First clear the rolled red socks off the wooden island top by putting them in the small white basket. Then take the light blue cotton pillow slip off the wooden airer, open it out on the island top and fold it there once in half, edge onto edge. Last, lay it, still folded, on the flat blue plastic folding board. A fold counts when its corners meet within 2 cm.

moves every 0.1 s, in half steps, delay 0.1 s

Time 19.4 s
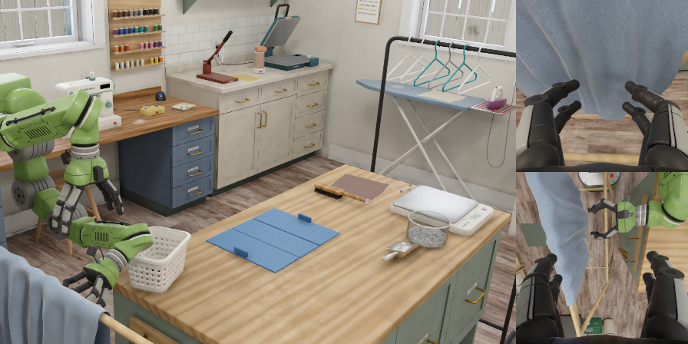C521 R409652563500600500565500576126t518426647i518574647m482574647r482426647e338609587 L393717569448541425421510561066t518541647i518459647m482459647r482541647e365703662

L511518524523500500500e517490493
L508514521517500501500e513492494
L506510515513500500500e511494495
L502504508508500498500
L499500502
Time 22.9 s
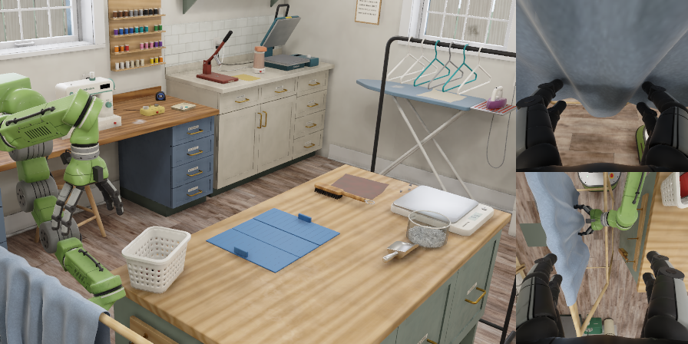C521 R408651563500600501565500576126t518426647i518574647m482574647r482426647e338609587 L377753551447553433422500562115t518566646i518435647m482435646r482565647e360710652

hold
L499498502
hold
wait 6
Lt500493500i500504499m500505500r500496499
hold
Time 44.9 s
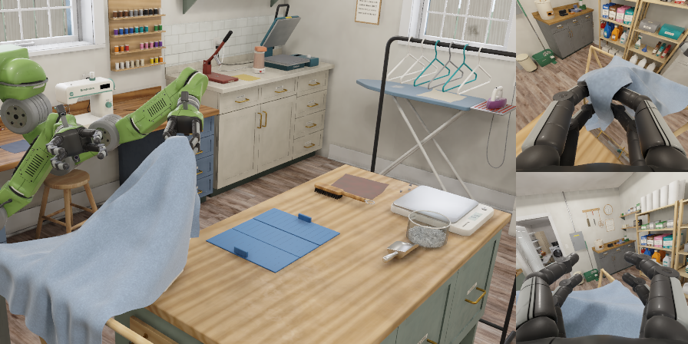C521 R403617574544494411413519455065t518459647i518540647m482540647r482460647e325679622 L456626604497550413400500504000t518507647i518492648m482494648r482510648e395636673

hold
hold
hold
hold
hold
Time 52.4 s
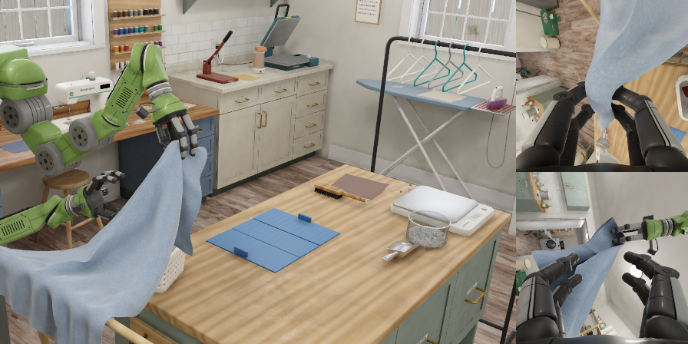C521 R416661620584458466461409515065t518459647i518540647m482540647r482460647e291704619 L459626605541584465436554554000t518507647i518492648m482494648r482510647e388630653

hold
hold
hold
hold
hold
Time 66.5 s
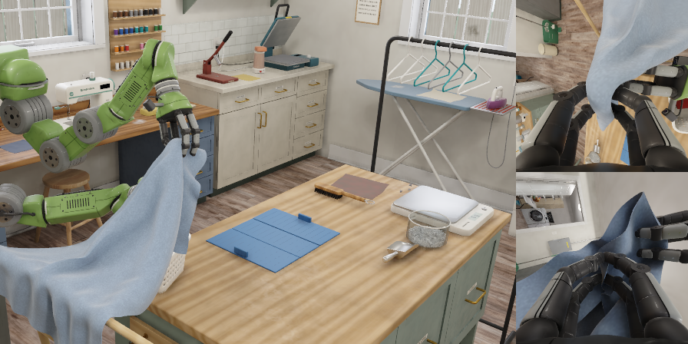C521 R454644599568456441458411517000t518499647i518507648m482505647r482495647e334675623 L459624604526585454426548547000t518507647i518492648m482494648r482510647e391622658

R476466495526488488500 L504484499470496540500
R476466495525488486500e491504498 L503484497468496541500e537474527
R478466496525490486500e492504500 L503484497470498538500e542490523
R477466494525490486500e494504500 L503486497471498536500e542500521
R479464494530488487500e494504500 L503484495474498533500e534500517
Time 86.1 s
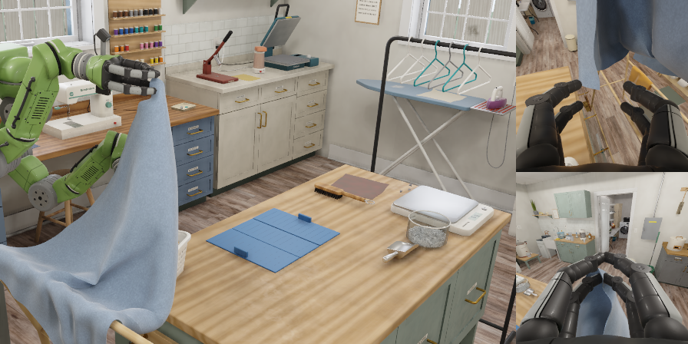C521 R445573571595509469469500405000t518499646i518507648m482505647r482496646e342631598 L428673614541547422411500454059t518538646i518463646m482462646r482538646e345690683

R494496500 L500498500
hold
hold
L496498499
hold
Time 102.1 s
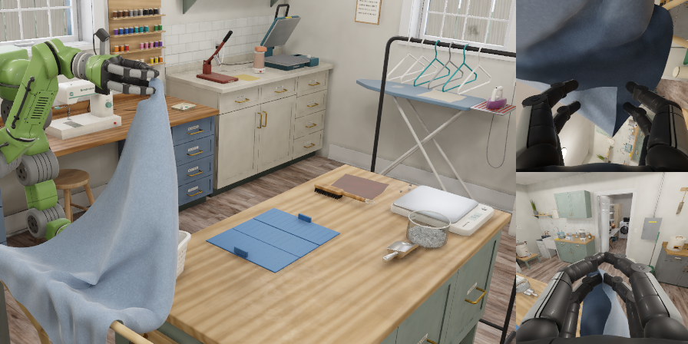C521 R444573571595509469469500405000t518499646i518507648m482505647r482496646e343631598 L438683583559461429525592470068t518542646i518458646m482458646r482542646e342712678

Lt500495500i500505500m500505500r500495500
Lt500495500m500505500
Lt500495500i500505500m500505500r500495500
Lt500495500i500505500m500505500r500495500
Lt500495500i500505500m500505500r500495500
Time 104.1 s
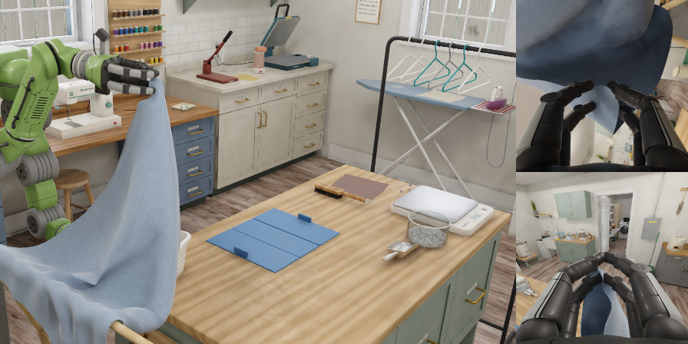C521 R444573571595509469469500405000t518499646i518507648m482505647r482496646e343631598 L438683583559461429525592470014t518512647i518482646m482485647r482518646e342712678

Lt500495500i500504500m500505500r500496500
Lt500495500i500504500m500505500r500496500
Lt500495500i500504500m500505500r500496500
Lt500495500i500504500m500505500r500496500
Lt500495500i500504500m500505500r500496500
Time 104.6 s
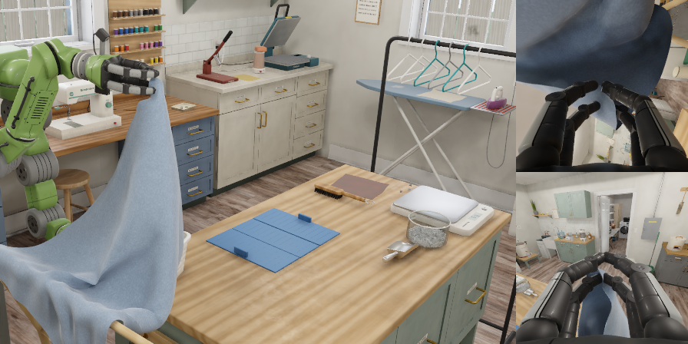C521 R444573571595509469469500405000t518499646i518507648m482505647r482496646e343631598 L438683583559461429525592470001t518505647i518487646m482492647r482512646e342712678

Li500505500m500506500r500496500
Li500506499m500506499r500496500
Lt500498499i500507499m500506499r500495500
Li500503499r500494500
Lr500493499
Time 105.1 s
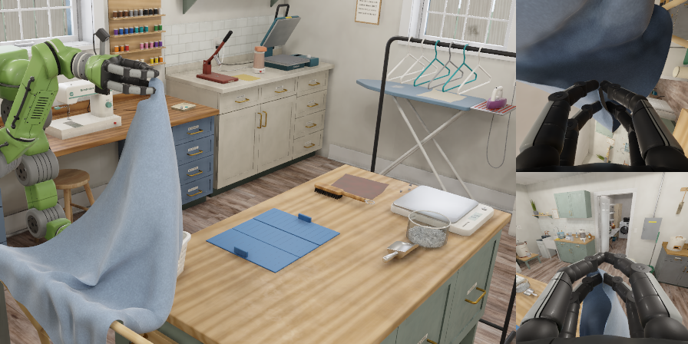C521 R444573571595509469469500405000t518499646i518507648m482505647r482496646e343631598 L438683583559461429525592470000t518505648i518488648m482494649r482510648e342712678

Lr500491499
Lt500489494i500516493m500517491r500484492
Lt500477486i500533481m500535477r500467479
Lt500467476i500546466m500548460r500455463
Lt501466475i500547464m500548459r500455463
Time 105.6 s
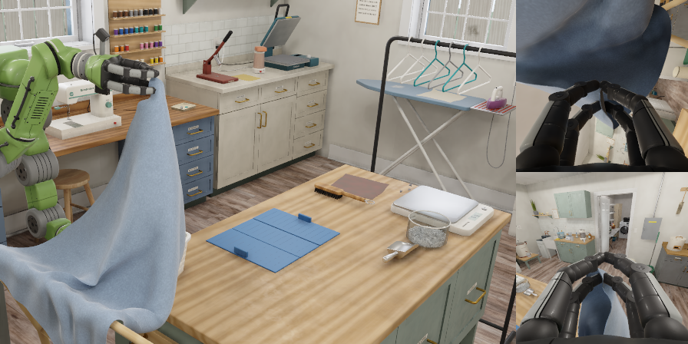C521 R444573571595509469469500405000t518499646i518507648m482505647r482496646e343631598 L438683583559461429525592470000t518501646i518491646m482495648r482506647e342712678

hold
Lt501470478i500543467
hold
hold
Li500544466
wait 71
R492498502499500498500 L507492502497500503500
R487496506 L519484507494502508500
R478496511 L536470516488504516500
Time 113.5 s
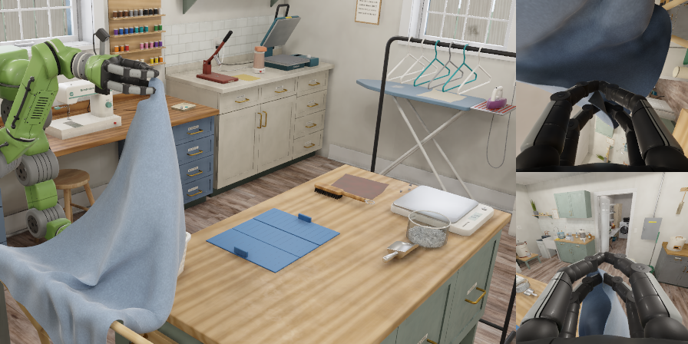C521 R444573571595509469469500405000t518499646i518507648m482505647r482496646e342632598 L439682584559461430524592469000t518500646i518491646m482496648r482506646e343711677

R473494514499500498500 L553460524482506524500
R468494518499500496500 L565452529477508530500
R464492519 L574448530474508533500
R464494519499500498500 L574444532472508533500
R464492519499500496500 L574444532472508533500
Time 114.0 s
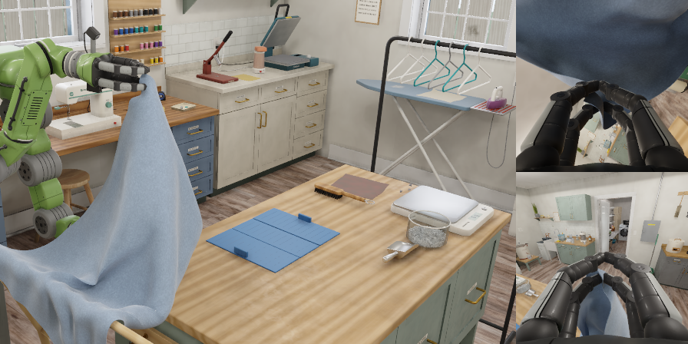C521 R437572575595506469469500405000t518499646i518507648m482505647r482496646e341635601 L456671590564463433500588452000t518500646i518491646m482496648r482506646e353709673

R464494521 L574444530475508535500
R466492520499498496500 L574442530475508535500
R472492519 L570438532472508533500
R478492519499498498500 L565436531474506533500
R485492521499498498500 L560428528474506533500
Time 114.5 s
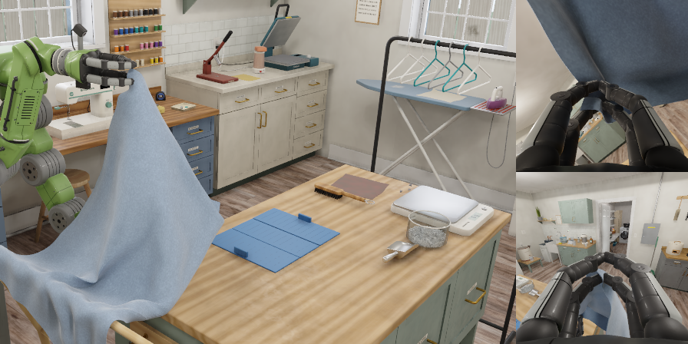C521 R430570580595503469469500405000t518499646i518507648m482505647r482496646e339638604 L475656598569467436473570434000t518500646i518491646m482496648r482506646e367701670

R492494521499498496500 L557424529474506533500
R494492521499498496500 L554422528474506531500
R494492521499498496500 L556422527476506530500
R494492521499498496500 L556420527476504530500
R496494522499498496500 L554420528476504530500
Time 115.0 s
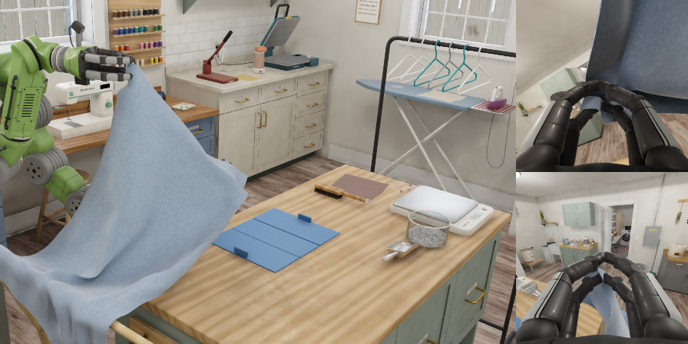C521 R429569586596501471471500404000t518499646i518507648m482505647r482496646e339639607 L492637605574473438453544424000t518500646i518491646m482495648r482506646e381686668

R495492520499496496500 L554420528476506530500
R495492520 L554422528476506530500
R495492520501498496500 L554420528476504530500
R496492522501498496500 L552418528477504528500
R502494522499496496500 L549418531481502522500
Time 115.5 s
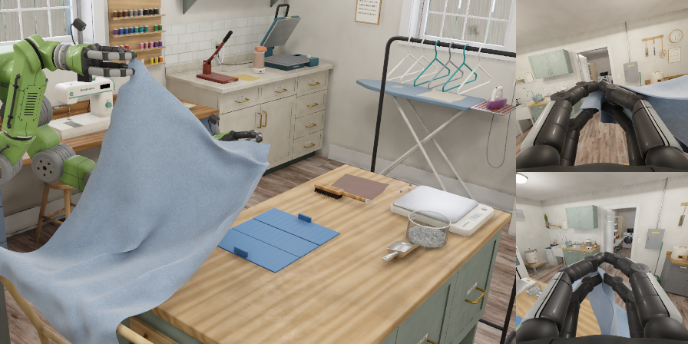C521 R430567591596498473473501404000t518499646i518507648m482505647r482496646e339640610 L507618612578480440442513420000t518500646i518491646m482495648r482506646e395667669

R509494524499496496500 L545418533486500517500
R516496527498494494500 L541416534493496510500
R521496527498494492500 L537414535497494505500
R524496526498494492500 L536414537498492501500
R525496528498494494500m500455462 L536414537498492501500
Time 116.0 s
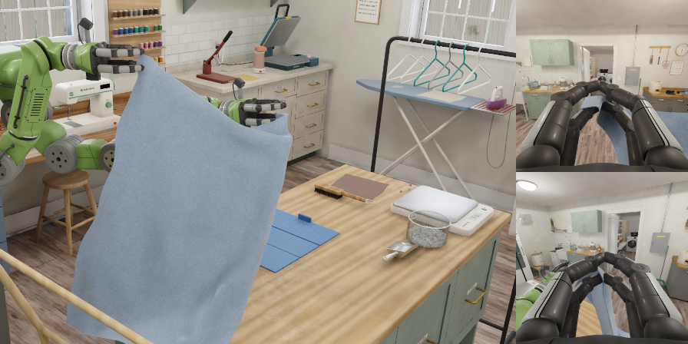C521 R435566598597493477477500403000t518499646i518507648m482505647r482496646e340640613 L520597622581483443443501418000t518500646i518491646m482496648r482506646e405646671

R523496529500494494500 L536412537500492500500
R523496529500494492500 L534414536500492500500
R522496525 L530420533500492500500
R519496522498496494500 L526430530500494500500e537448506
R511496516 L517448522500496500500
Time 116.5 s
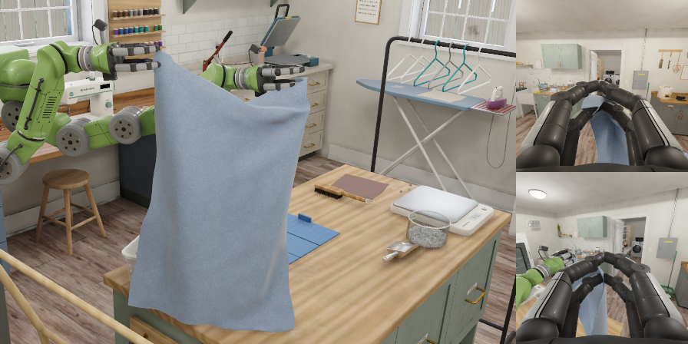C521 R442566605597488481481501402000t518499646i518507648m482505647r482496646e342640616 L531576631584483449448500415000t518500646i518491646m482496648r482506646e412625674

R505498509499496496500 L508466514500496500500
R499500504
L494492500
hold
hold
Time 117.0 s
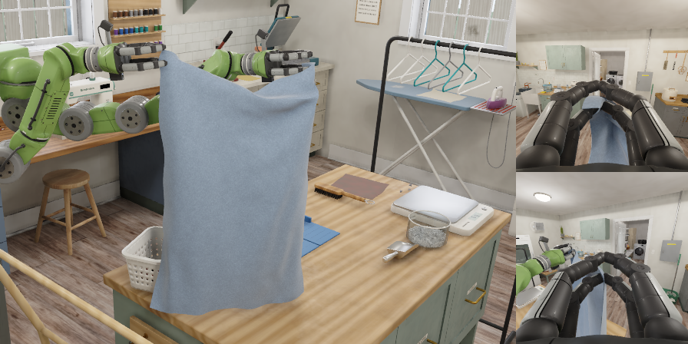C521 R444566607598486483483500402000t518499646i518507648m482505647r482496646e342640616 L534571634585483450450500414000t518500646i518491646m482496648r482506646e414621675

L494498500
hold
hold
R498498501
hold
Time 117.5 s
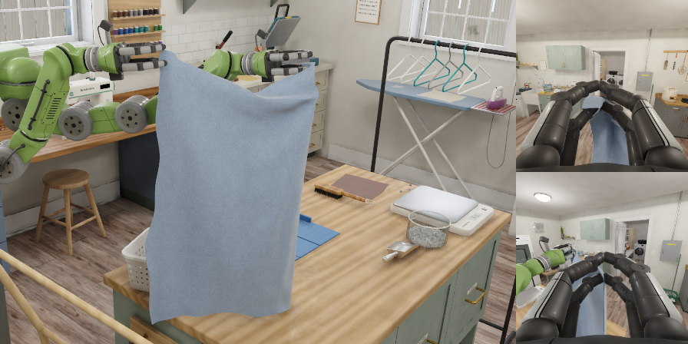C521 R444565607598486483483500402000t518499646i518507648m482505647r482496646e342640616 L534571634585483450450500414000t518500646i518491646m482496648r482506646e414621675

hold
hold
hold
R494498500
hold
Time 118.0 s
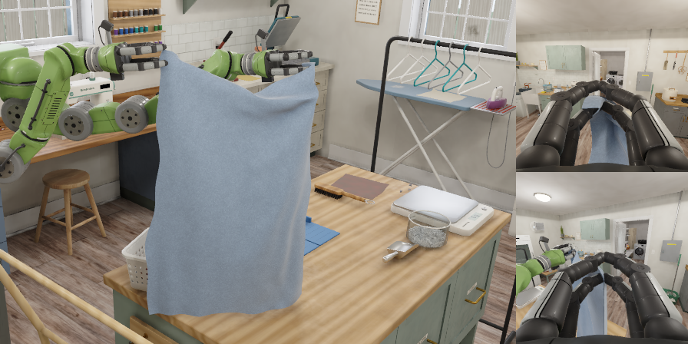C521 R444565607598486483483500402000t518499646i518507648m482505647r482496646e342640616 L534571634585483450450500414000t518500646i518491646m482496648r482506646e414621675

hold
hold
hold
hold
hold
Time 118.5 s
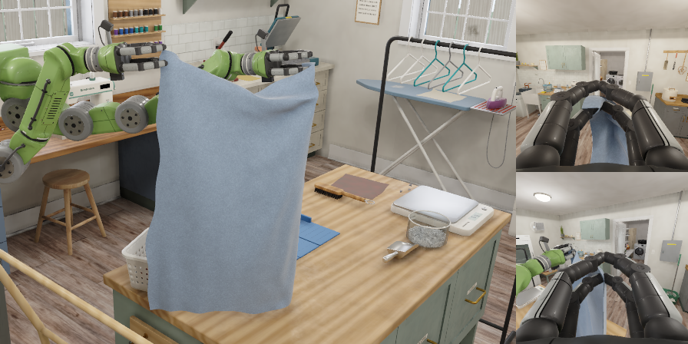C521 R444566607598486483483500402000t518499646i518507648m482505647r482496646e342640616 L534571634585483450450500414000t518500646i518491646m482496648r482506646e414621675

hold
hold
hold
hold
hold
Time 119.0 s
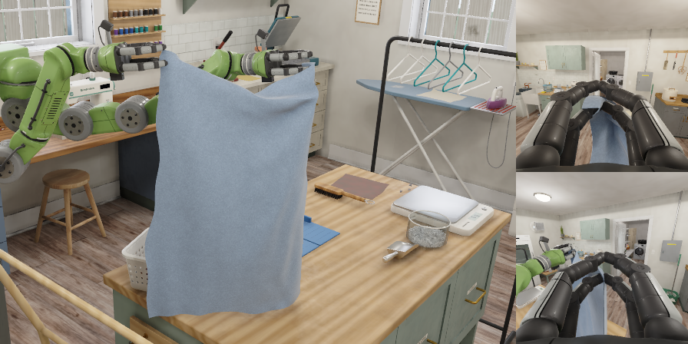C521 R444566607598486483483500402000t518499646i518507648m482505647r482496646e342640616 L534571634585483450450500414000t518500646i518491646m482496648r482506646e414621675

hold
hold
hold
hold
hold
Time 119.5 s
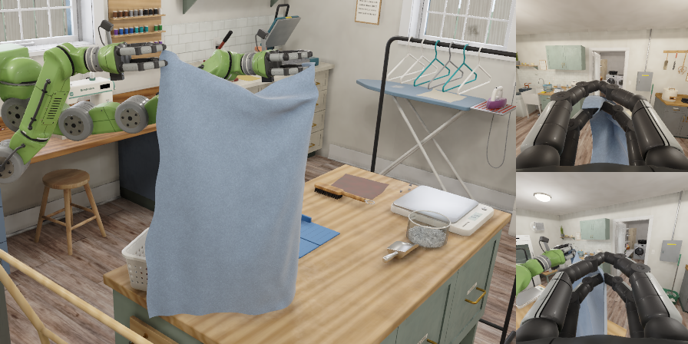C521 R444566607598486483483500402000t518499646i518507648m482505647r482496646e342640616 L534571634585483450450500414000t518500646i518491646m482496648r482506646e414621675

hold
hold
hold
hold
hold
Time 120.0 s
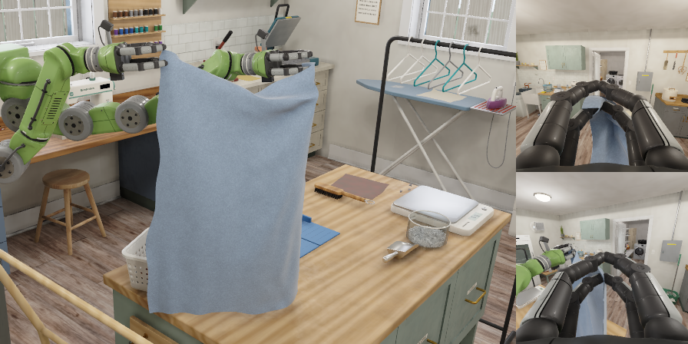C521 R444566607598486483483500402000t518499646i518507648m482505647r482496646e342640616 L534571634585483450450500414000t518500646i518491646m482496648r482506646e414621675

hold
hold
hold
hold
hold
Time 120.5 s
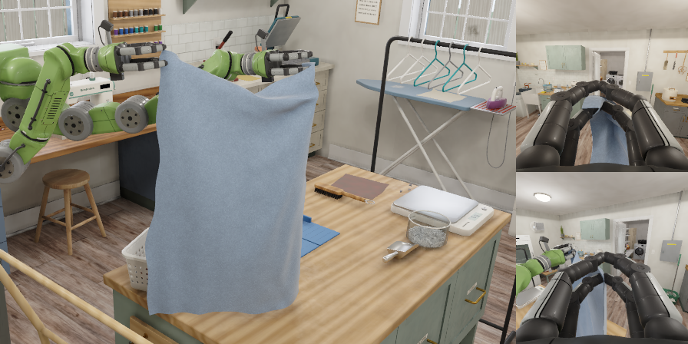C521 R444566607598486483483500402000t518499646i518507648m482505647r482496646e342640616 L534571634585483450450500414000t518500646i518491646m482496648r482506646e414621675

hold
hold
hold
hold
hold
hold
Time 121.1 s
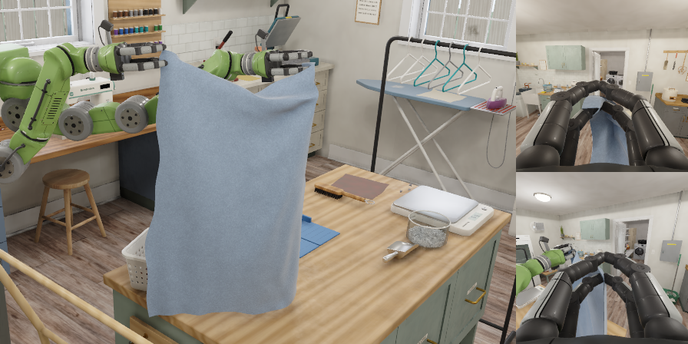C521 R444566607598486483483500402000t518499646i518507648m482505647r482496646e342640616 L534571634585483450450500414000t518500646i518491646m482496648r482506646e414621675

hold
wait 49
R492500500 L491498492
R488500503 L489498483500502500500
R481502506500498500500 L483498470500504500500
R475502507 L479498456500506500500
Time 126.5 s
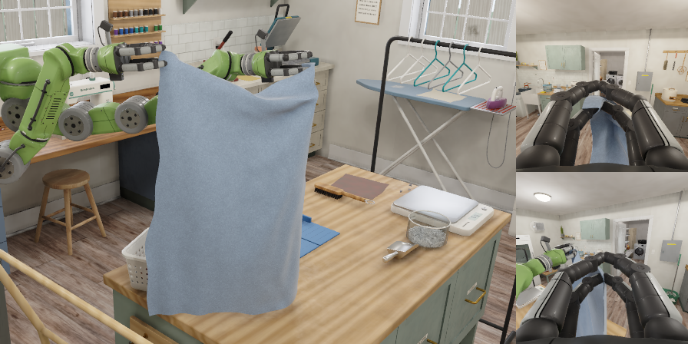C521 R444566608598486483483500402000t518499646i518507648m482505647r482496646e342641616 L533571631585483450449500414000t518500646i518491646m482496648r482506646e414621673

R468506512500496500500 L473500437500508500500
R463506515500494500500 L469500422500510500500
R461510516501494502500 L464500415501512502500
R459508516501494502500 L464498413502512501500
R459508518501494502500 L464498415502510501500
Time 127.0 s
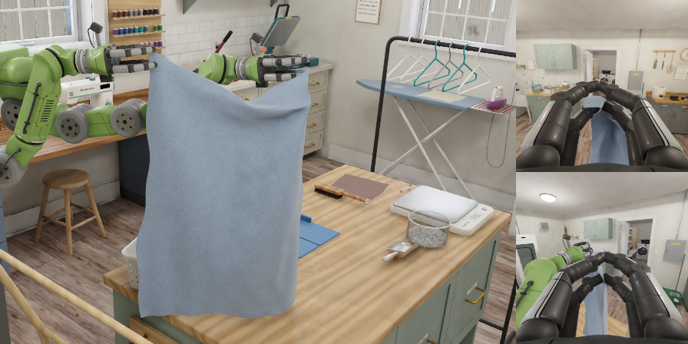C521 R436568611598487487487500401000t518499646i518507648m482505647r482496646e339645617 L527572613580484443442500419000t518500646i518491646m482496648r482506646e412622665

R460508520500494500500 L464500415500510500500
R459508518500494500500 L465500416500512500500
R461510518501494502500 L468502420501512502500
R467508514 L472500433501510502500r500457465
R474504510500496500500 L476500447
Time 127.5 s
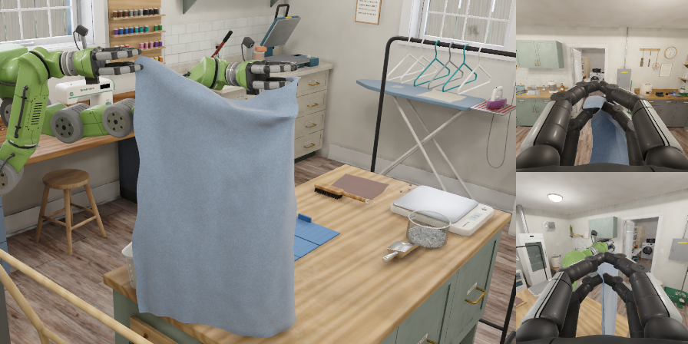C521 R427571616599488492492500400000t518499646i518507648m482505647r482496646e335650619 L520572591575486435434500425000t518500646i518491646m482496648r482506646e409618656

R481502508 L482500466500504500500
R487500506 L486500479500504500500
L490500493
R494498502 L491498498
hold
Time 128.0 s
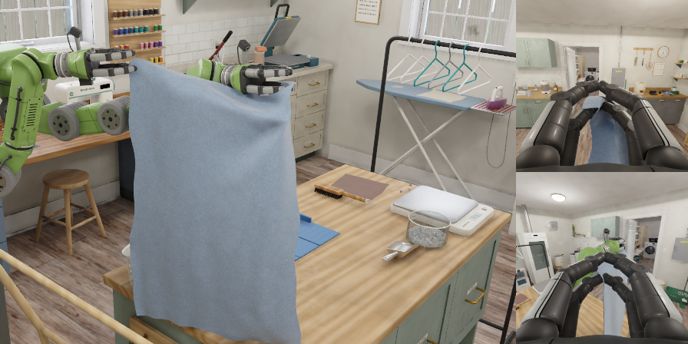C521 R424572618599488493493500400000t518499646i518507648m482505647r482496646e334651620 L517573585573486433432501427000t518500646i518491646m482495648r482506646e408617654

hold
hold
hold
L490496501
R494498500
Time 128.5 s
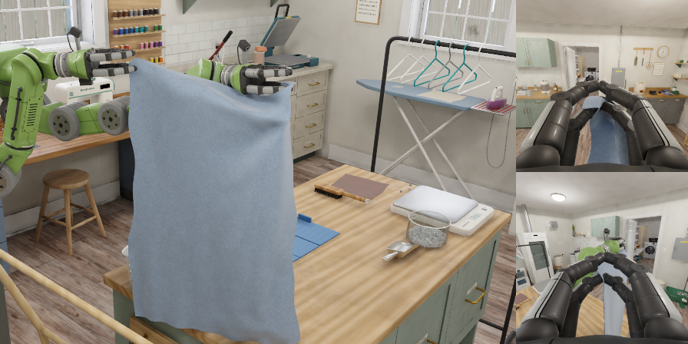C521 R424572617599488493493500400000t518499646i518507648m482505647r482496646e334651619 L517573584573486433432501427000t518500646i518491646m482495648r482506646e408617654

R494498500
L492498500
hold
hold
hold
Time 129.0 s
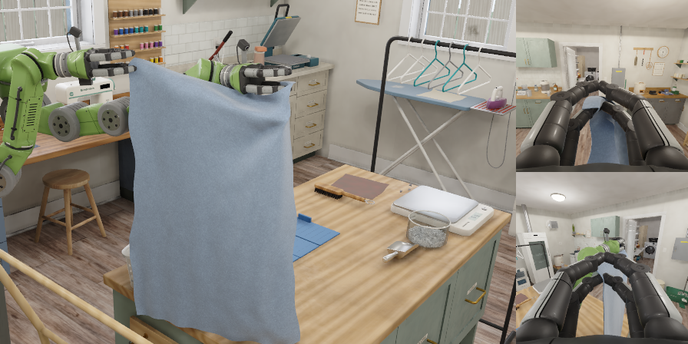C521 R424572617599488493493500400000t518499646i518507648m482505647r482496646e334651619 L517573585573486433432501427000t518500646i518491646m482495648r482506646e408617654

hold
hold
hold
hold
hold
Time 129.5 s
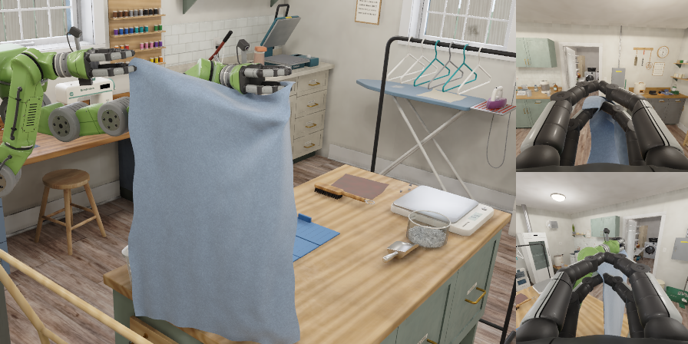C521 R424572617599488493493500400000t518499646i518507648m482505647r482496646e334651619 L517573585573486433432501427000t518500646i518491646m482495648r482506646e408617654

hold
hold
hold
hold
hold
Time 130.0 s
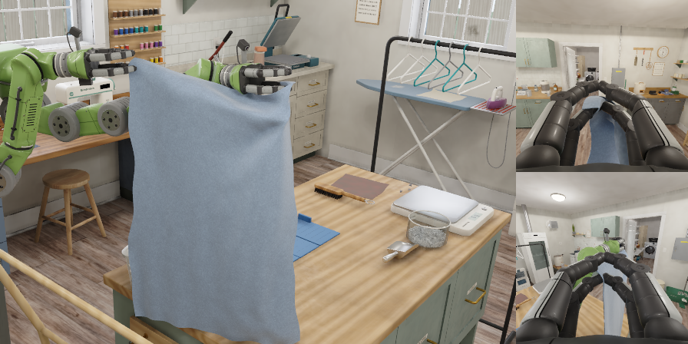C521 R424572617599488493493500400000t518499646i518507648m482505647r482496646e334651619 L517573585573486433432501427000t518500646i518491646m482495648r482506646e408617654

hold
hold
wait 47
R497500505500498500500 L496500507
R503504510501496502500 L501504516500498500500
R511510522501494502500 L510512535501496502500
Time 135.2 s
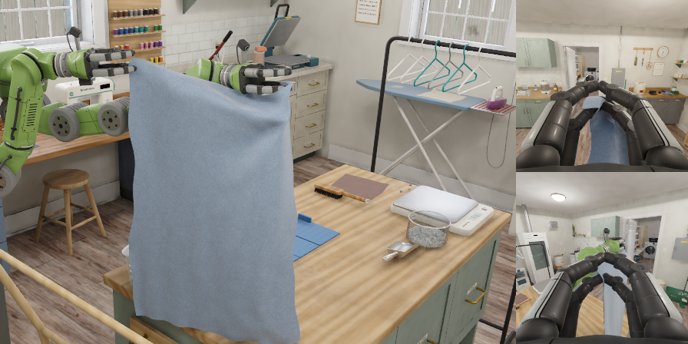C521 R424572618599488494494500400000t518499646i518507648m482505647r482496646e334651619 L517573585573486433432500426000t518500646i518491646m482495648r482506646e408618655

R518516532499492502500 L519518549503494503500
R523522541499490504500 L527524563503492503500
R526526546499490504500 L531528570503490503500
R529528548502488506500 L533532576503490503500
R528530546500488506500 L530532574503490503500
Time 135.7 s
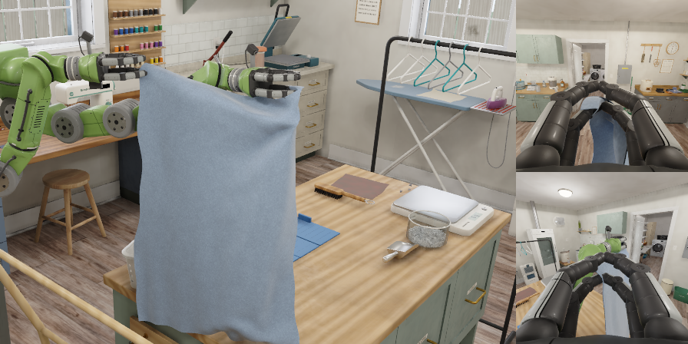C521 R431578628600492501501500400000t518499646i518507648m482505647r482496646e335652623 L525579600577490438437501422000t518500646i518491646m482496648r482506646e411621662

R526530545499488504500 L528538575504490505500
R526534545499488504500 L528538573504488505500
R526534545500488506500 L526538574504488505500
R527534542500490506500 L523540572504488505500
R524534541500490506500 L523544577504488505500
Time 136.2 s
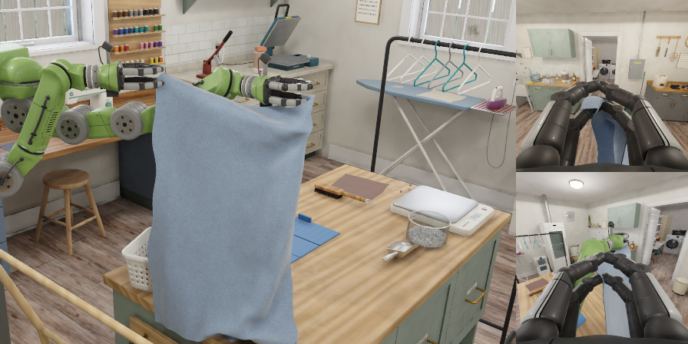C521 R440587640599498511511500401000t518499646i518507648m482505647r482496646e336653626 L535590619583496445445501417000t518500646i518491646m482496648r482506646e413626670

R524536539500490506500 L523544577502488506500
R521536536500492506500 L520546573502490508500
R522536531497492505500 L515544573504490507500
R519534530497492505500 L513546571504488507500
R518534526499492504500 L512544569504488505500
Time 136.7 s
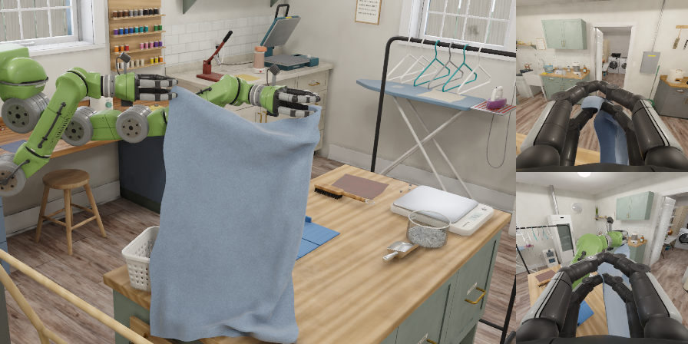C521 R447596649598503518518500402000t518499646i518507648m482506647r482496646e337654628 L542603639588502453453500412000t518500646i518491646m482496648r482506646e414630678

R516530525501494504500 L510540564504490505500
R514526521499496504500 L509534553501492504500
R509516516499496502500r500543464 L505522538501494504500
R503508510 L500512521
R497504503500498500500 L494502508
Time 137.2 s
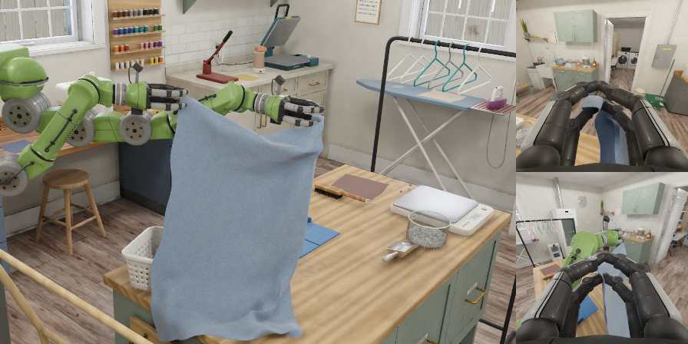C521 R452604655597507522522500403000t518499646i518507648m482506647r482496646e338654629 L546612653591507459459500409000t518500646i518491646m482496648r482506646e415632682

hold
hold
hold
hold
hold
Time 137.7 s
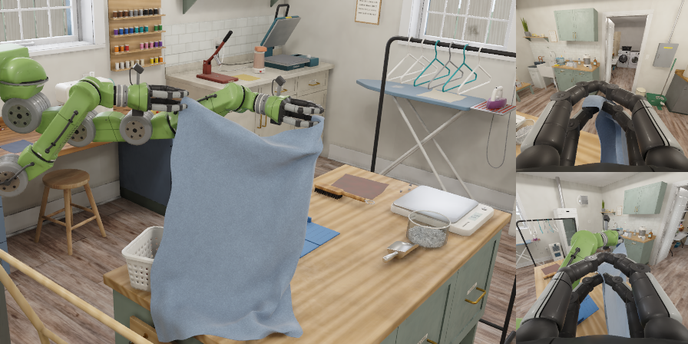C521 R452604655597507523523500403000t518499646i518507648m482506647r482496646e338655629 L546612653591507459459500409000t518500646i518491646m482496648r482506646e415633683

R496498501 L494498502
R498498501 L496496501
hold
hold
R494496500
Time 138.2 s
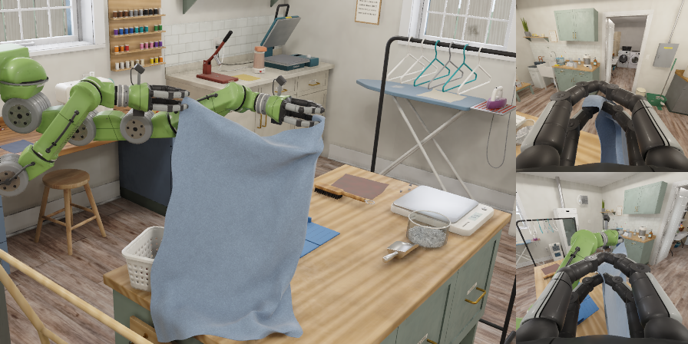C521 R452604655597507523523500403000t518499646i518507648m482506647r482496646e338654629 L546612654591507459459500409000t518500646i518491646m482496648r482506646e415632683

hold
L492498500
hold
hold
hold
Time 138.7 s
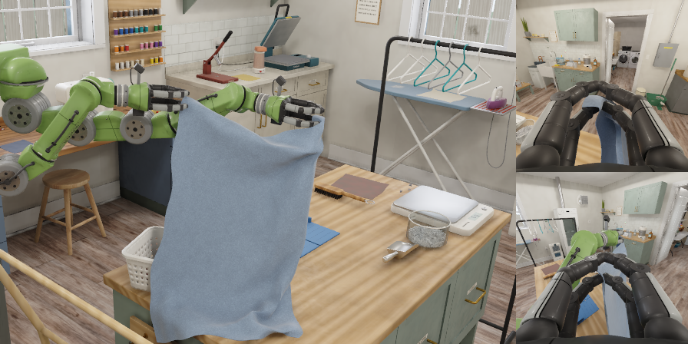C521 R452604655597507523523500403000t518499646i518507648m482506647r482496646e338654629 L546612654591507459459500409000t518500646i518491646m482496648r482506646e415632683

hold
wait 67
R496500499
R496504499 L493504504500498500500
R496512501501500502500 L495512510501498502500
R497526503499502502500 L495528520501496504500
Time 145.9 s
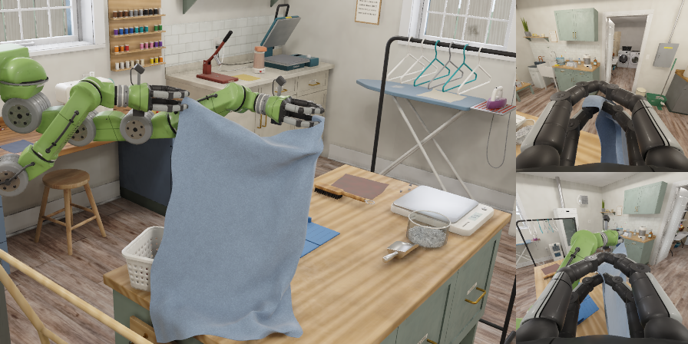C521 R452605655597507523523500403000t518499646i518507648m482506647r482496646e337655629 L546613654591508460460500408000t518500646i518491646m482496648r482506646e415633683

R497542505499502504500e499508502 L496538528501496504500e501524510
R497558503500504506500e494510500 L497556532502496506500e501532512
R493566498500504506500e490538501 L497564526502496508500e502516508
R486572489498504507500e498528499 L493568506505498509500e497526503
R482574480498506507500e481550493 L487568485504502507500e499520498
